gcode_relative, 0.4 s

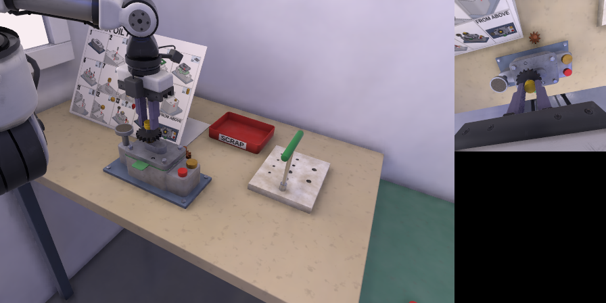R 590 82 155, 0 0 -100, 1 -100 0, 21. Base. Camera 124 -335 517, 74 34 -58, 46 -88 7

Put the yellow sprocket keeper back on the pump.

G91 G1 X0.8 Y1.2 Z-1.4 A0.0 B0.0 C0.0 S0.4
